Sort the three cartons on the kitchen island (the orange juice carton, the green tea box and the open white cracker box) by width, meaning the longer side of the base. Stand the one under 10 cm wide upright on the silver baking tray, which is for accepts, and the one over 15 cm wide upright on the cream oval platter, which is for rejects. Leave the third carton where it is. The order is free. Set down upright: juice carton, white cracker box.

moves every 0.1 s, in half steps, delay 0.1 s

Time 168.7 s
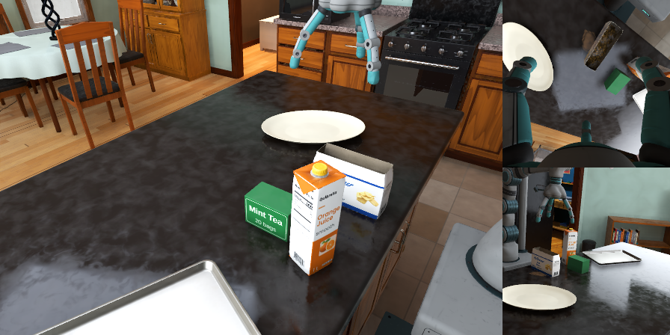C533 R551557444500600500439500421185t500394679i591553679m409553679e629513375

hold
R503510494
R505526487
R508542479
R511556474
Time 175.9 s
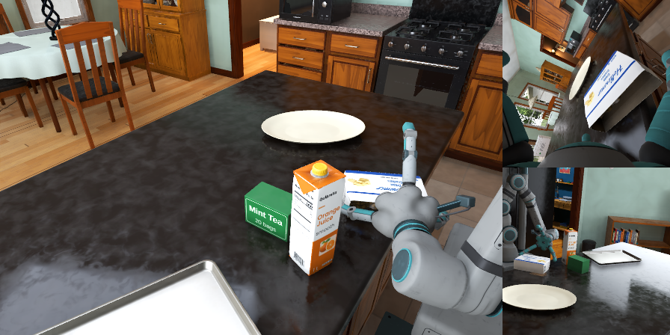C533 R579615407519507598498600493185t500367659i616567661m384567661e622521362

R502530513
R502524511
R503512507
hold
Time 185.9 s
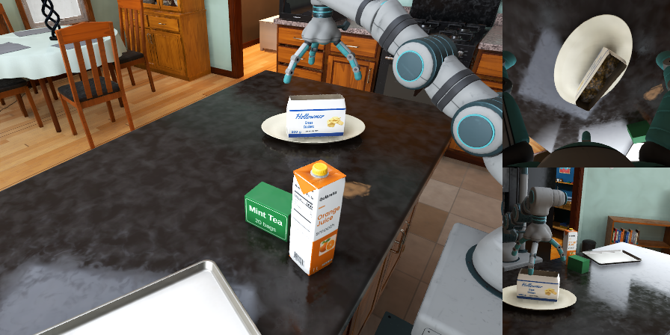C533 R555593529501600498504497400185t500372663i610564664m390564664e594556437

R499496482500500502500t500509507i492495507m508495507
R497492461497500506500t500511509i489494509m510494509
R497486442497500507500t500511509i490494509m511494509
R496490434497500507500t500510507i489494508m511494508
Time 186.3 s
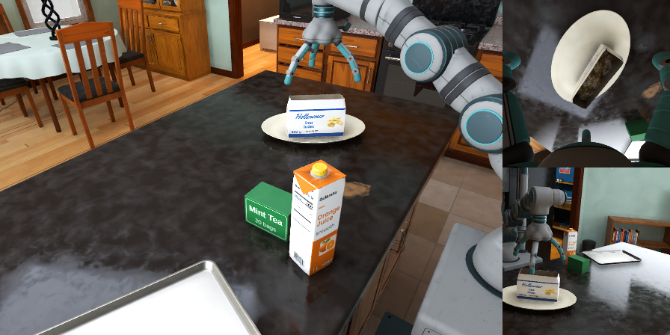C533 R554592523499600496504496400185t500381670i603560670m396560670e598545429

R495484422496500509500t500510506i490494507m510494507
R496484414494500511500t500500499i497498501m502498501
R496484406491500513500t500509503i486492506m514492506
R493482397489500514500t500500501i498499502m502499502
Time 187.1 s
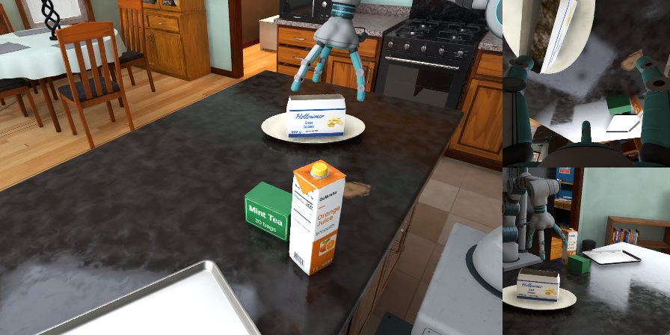C533 R552586481479597485505486401185t500392678i592553679m408553679e617520395

R494482395486498518500t500501501
R494482395486500518500
R494482395486500520500
R494480393488498520500
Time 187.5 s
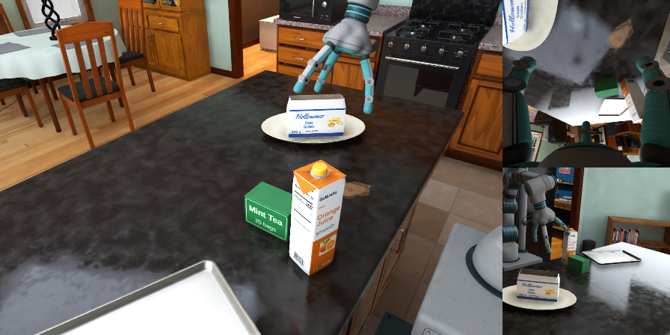C533 R549582454464590477508478403185t500394679i592553679m407553679e629516379

R494482395488498518500
R494482395486498518500
R494482393486498518500
R494480395488500518500
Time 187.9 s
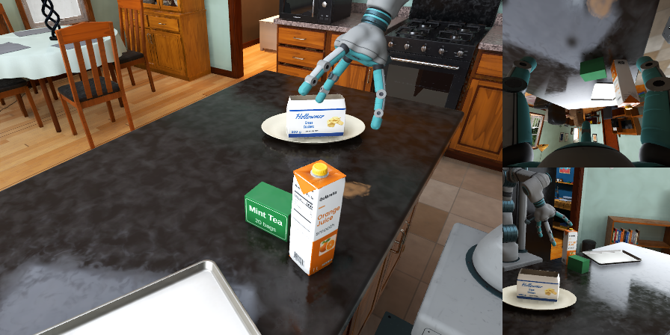C533 R548579434454583470512472405185t500394679i592553679m407553679e641516365

R493482397489500516500
R493482397489498514500
R494482403489498514500
R494484411491498513500
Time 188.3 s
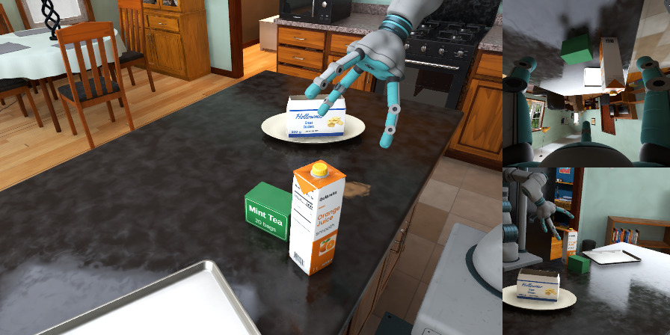C533 R546575408443574464516466407185t500394679i592553679m407553679e655520353

R495486422494498511500
R495486430495498507500
R495488440495500505500
R496490448495500505500
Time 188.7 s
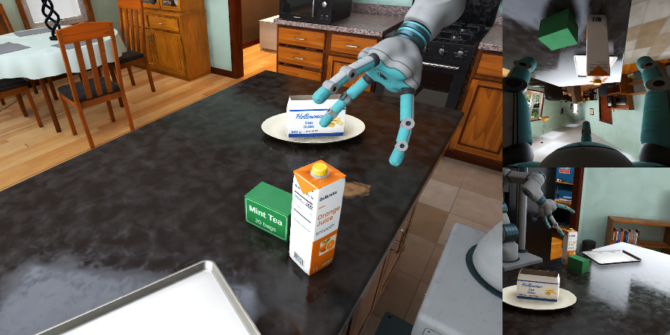C533 R545572394439569461518464408185t500394679i592553679m407553679e667524349

R498492465
R499496485
R500498498500500502500
R500500500
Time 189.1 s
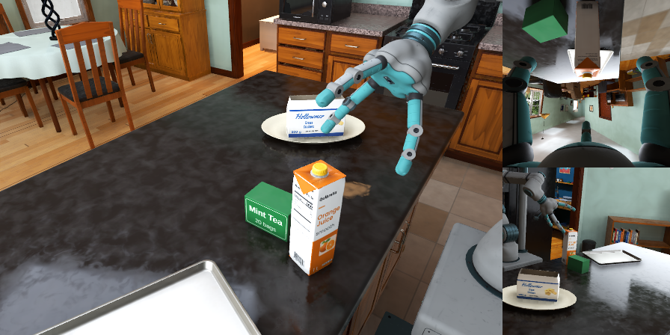C533 R545571387438567460519463409185t500394679i592553679m407553679e671526349

Rt500501500i498499500m502499500
R493508497t500512500i489494500m511493500
R484518489
R473528481t500511499i491495499m509495499
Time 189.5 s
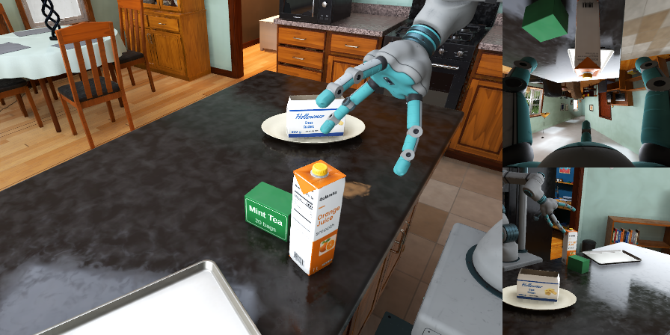C533 R543573386438567460519463409172t500404679i583548679m417548679e671526350

R468536478t500507499i491495499m509495499
R466540477t500506500i490494500m510495500
R466536477t500506500i490494500m510494500
R469532480t500506500i495497500m505497500
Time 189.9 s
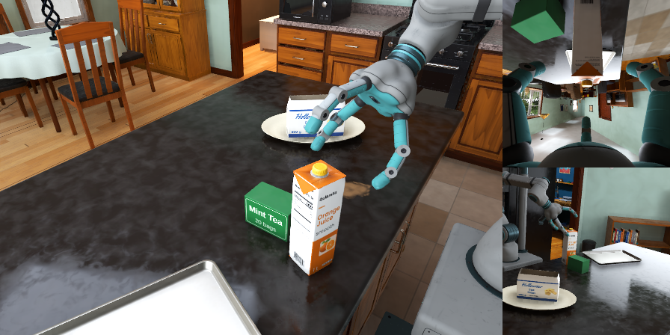C533 R536580382438567460519463409153t500411679i574543679m426543679e670525356

R475528483t500507500i497498500m503498500
R480524486t500499501i495497501m505497501
R484518489t500508501i482489500m518490500
R489512492t500503500i500499500m501500500
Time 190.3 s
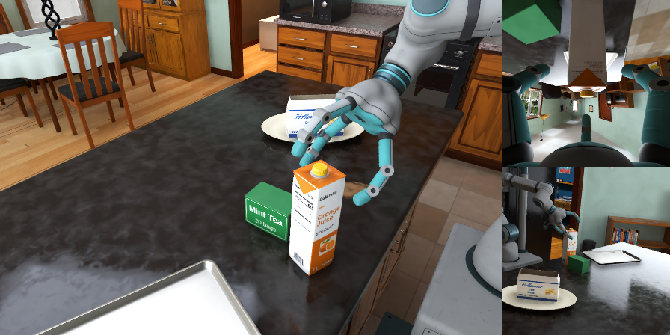C533 R531586378438567460519463409141t500416679i568539679m432539679e668524359

Rt500507500i496498500m504498500
Rt500499499i510506499m491505499
Rm494503500
Ri505503500
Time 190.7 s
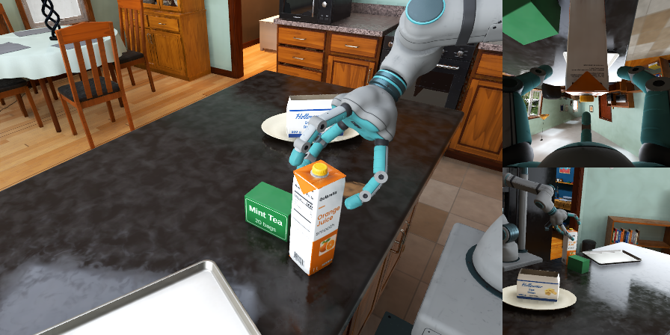C533 R530587377437567460519463409136t500421679i567538679m434538679e668524360

hold
Rt500503500i498499500m501500500
R498500500t500516500i490494500m509495500
R496504497t500515500
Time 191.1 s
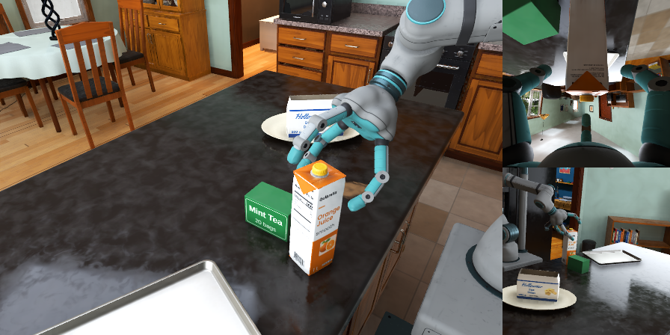C533 R530587377437567460519463409126t500429679i564537679m436537679e668524360

R496504497t500510500i490494500m509494500
Ri490494500m510494500
Rt500501500i490494500m510494500
Rt500505500i490494500m510494500
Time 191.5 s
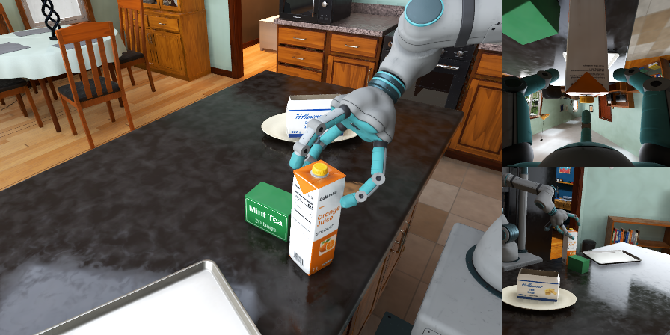C533 R529588377437567460519463409104t500435679i552530679m447530679e668524360

Rt500511500i490494500m511494500
Rt500512500i489494500m511494500
Rt500512500i489494500m511494500
Rt500512500i489494500m511494500
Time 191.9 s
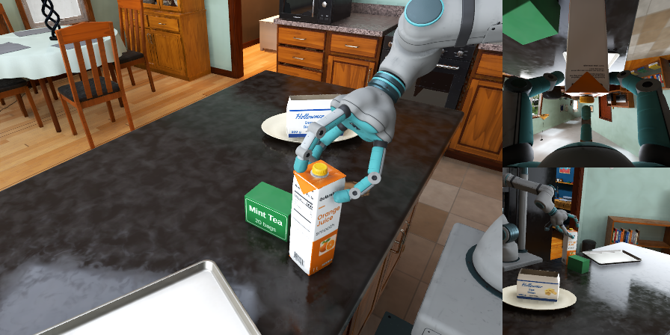C533 R529588377437567460519463409081t500447679i543525679m458524679e668524360

Rt500512500i501501500m511494500
Rt500499500m505497499
Rt500502499i496497498
Rt500511496i479487493m513493494
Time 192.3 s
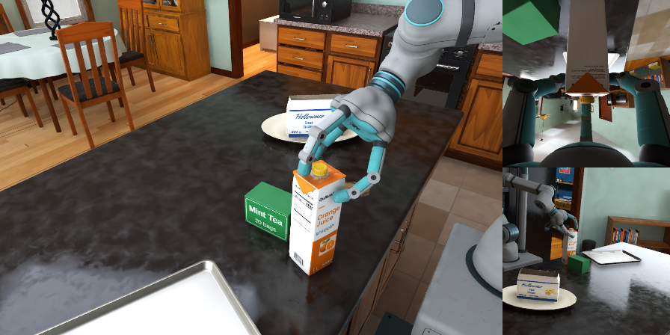C533 R529588377437567460519463409071t500452679i542525679m467519678e668524360

Rt500524492i468481487m525486487
Rt500530488i462477481m531482482
Rt500529489i465475482m520488488
Ri466474481m517489489
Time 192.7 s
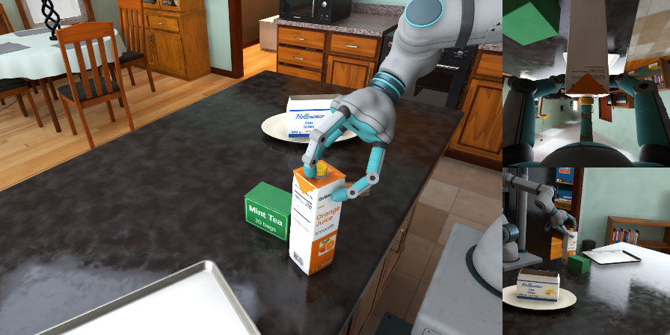C533 R530588377438567460519464409057t500455678i538526679m479513673e668524360

R498490500t500527490
R498480500i466473481m517490490
R500466500
R502454500t500528489i467473481m514492491
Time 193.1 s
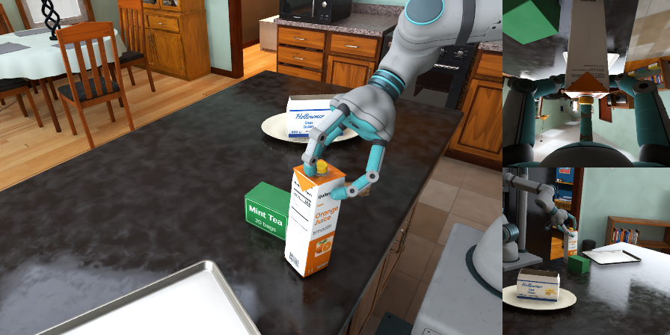C533 R529586377438567460519463409056t500455678i538525679m481511673e668523360

R502452500
R500452500
R502452502i467472481m514492492
R502456502
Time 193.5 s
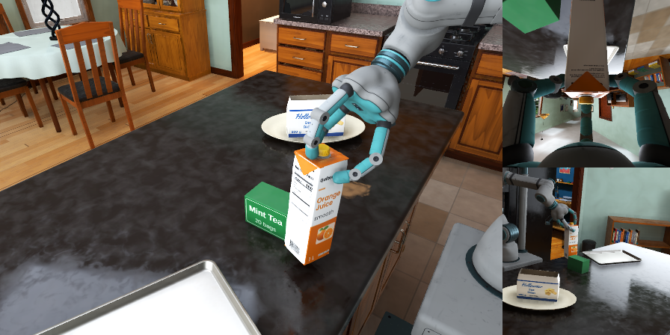C533 R529576377438567460519463409056t500455678i538525679m481511673e669523360

R502470502
R502486500i467471480m513492492
hold
hold
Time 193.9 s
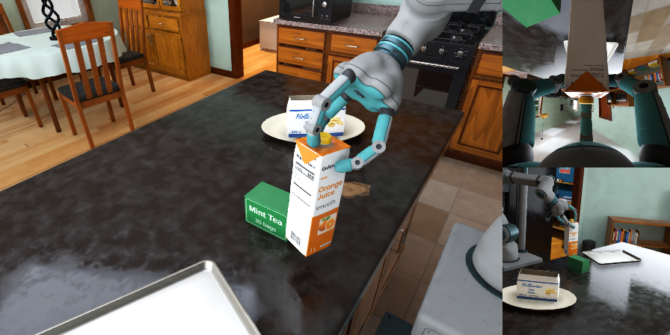C533 R529573377438567460519463409056t500454678i539524679m481511673e669523360

R498494500i468471481m512493493
R487494491500502500500
R473494481500504500500
R461496470
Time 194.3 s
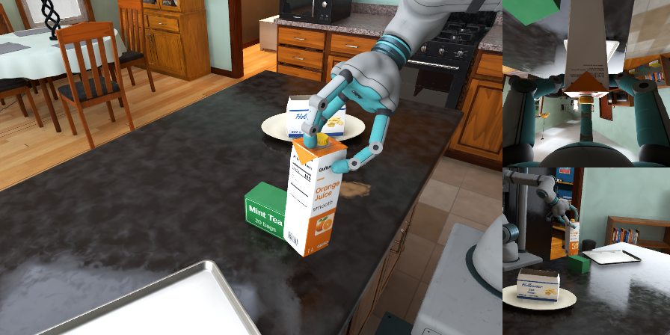C533 R525573374437567461517463409056t500454678i539524679m481511673e669523362

R452496464500504502500
R442496461500508502500i468470480m511493493
R434492453500508502500
R423494447498510502500m510494494
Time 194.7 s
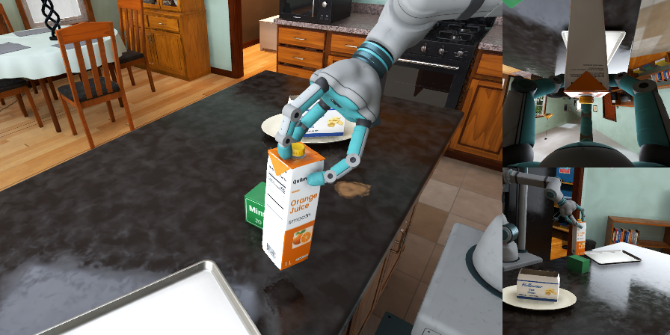C533 R511573364435567464513463408056t500454678i539524679m481511673e662520369

R417494442498512502500
R416494441500512502500
R416492441500512502500i468469480m509494495
R416492441500514502500
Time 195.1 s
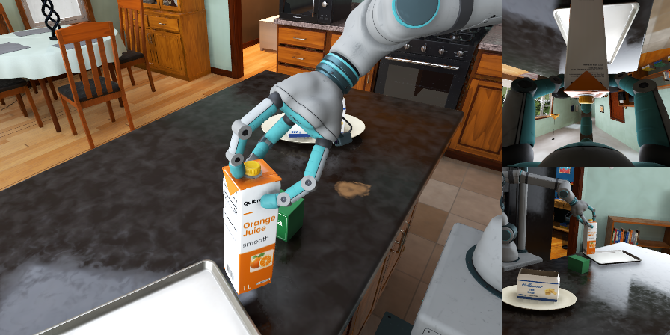C533 R492573351433568470504463407056t500454678i539524679m482511673e648517373

R416492439499514504500
R416492439499512504500m508495496
R416492441500512502500
R419490446500512502500
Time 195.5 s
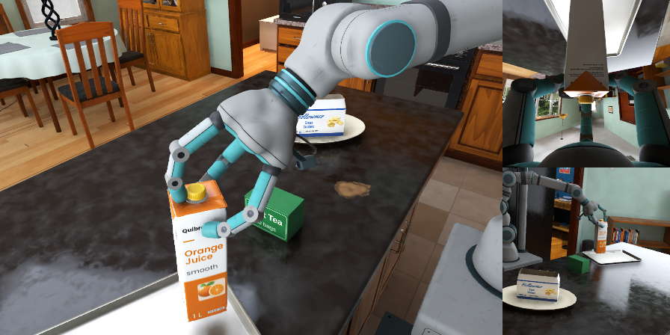C533 R473573338431568477495464407056t500454678i539523679m482511673e630516370

R422490449499510504500
R428490452499508504500
R435494455499508504500i468468480m507495496
R444502463499506504500
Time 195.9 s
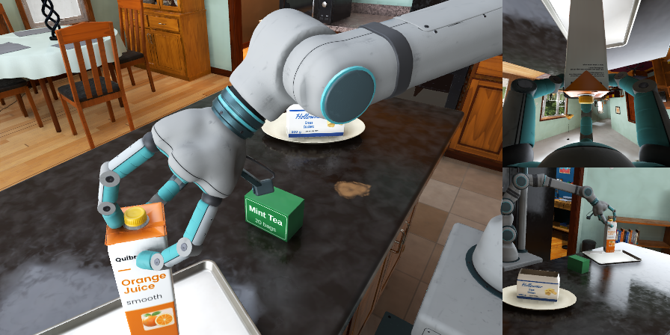C533 R458574327429568481489463408056t500454678i540523679m482511673e615519363

R453512469499506504500
R467524481t501529489m505496497
R481532490500502502500
R493530497
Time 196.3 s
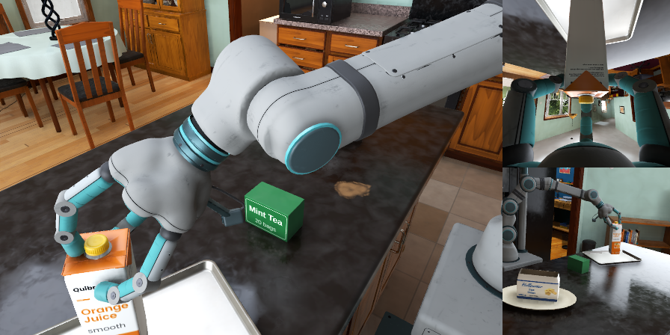C533 R451581323428567483487463408056t500454678i540523679m481511674e606522359

R498526500
R500518502
R502514502t501529489i469468480m504496497
R504504501
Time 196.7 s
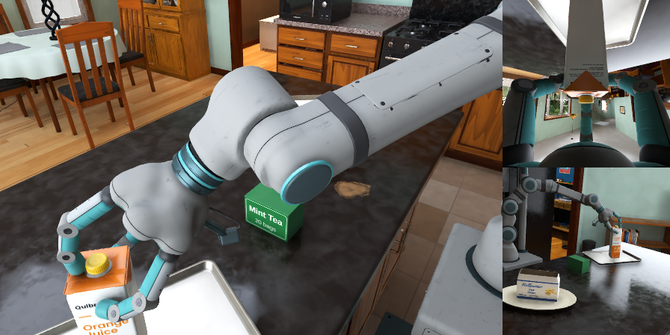C533 R451586323428567483487463408056t500454678i540523679m481511674e606523359

hold
R502494500
hold
R500500500t501522492i472479486m503497498
Rt500508498i491491497m501499499
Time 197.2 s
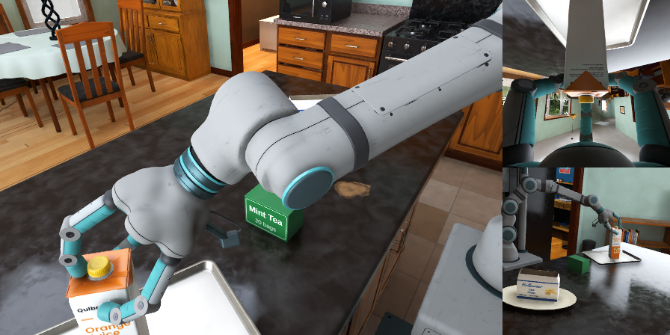C533 R451587323427567483488463408057t500454678i539524679m480511674e606523359

R502502500t500499500i501500500m499500500
R502502500t500497500i503501500m498501500
Rt500496500i505502500m496502500
Rt500483500i514507500m471517503
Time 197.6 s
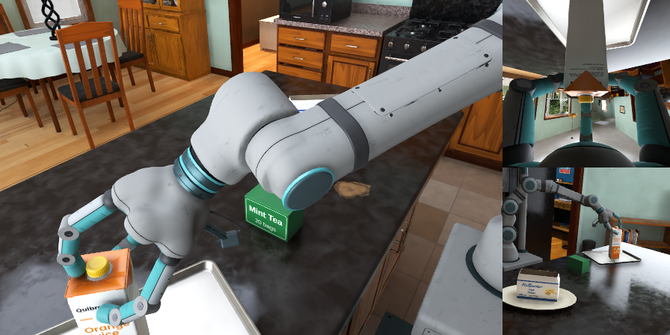C533 R451586323427566483488463408063t500450679i542525679m478512674e606523359

R504502501t500468499i523513499m457526503
R514486503t500464499i529517499m444533499
R527470507t500476500i523513499m465521500
R539454509t500491500m484509500
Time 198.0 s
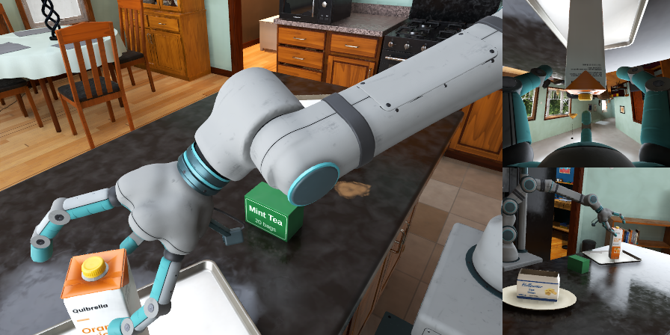C533 R454583324427566483488463408149t500413678i570541679m426543677e609521360

R549452511i505503500
R551446512
R549448511t500501500
R545450511
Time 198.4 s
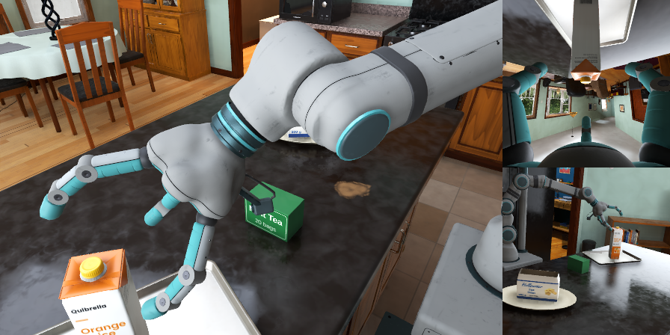C533 R465572326427566483488463408155t500413679i576544679m424544678e620518365

R541456510
R533464508
R526470505
R516482503
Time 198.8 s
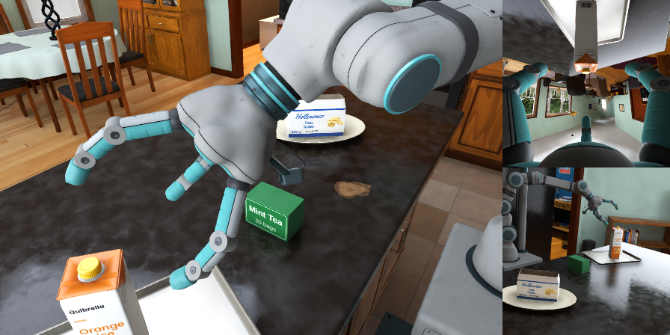C533 R473563328427566483488463408155t500413679i576544679m424544679e627516368

hold
hold
hold
hold
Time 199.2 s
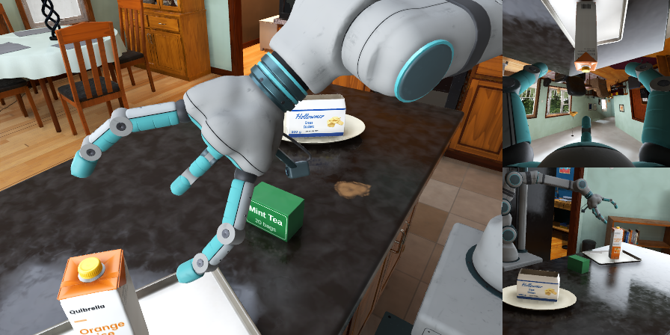C533 R473563328427567483488463408155t500413679i576544679m424544679e628516368

hold
hold
hold
hold
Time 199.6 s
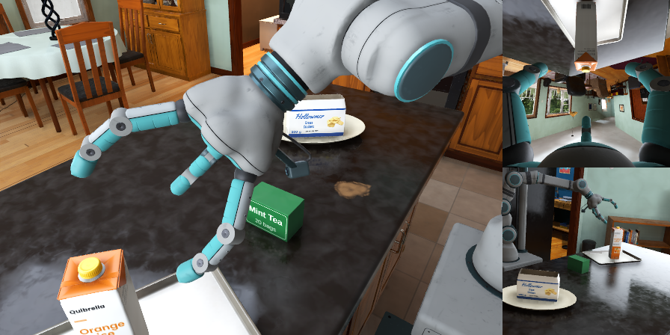C533 R473563328427567483488463408155t500413679i576544679m424544679e628516368

hold
hold
hold
hold
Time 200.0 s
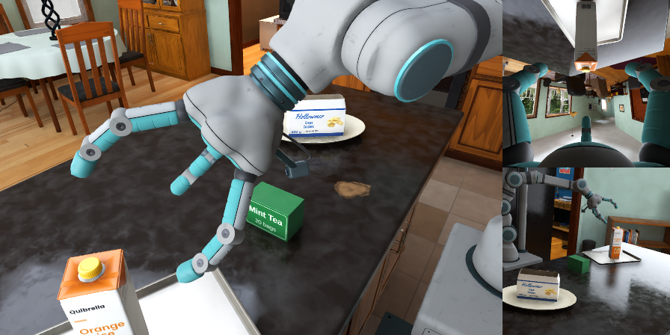C533 R473563328427567483488463408155t500413679i576544679m424544679e628516368

done
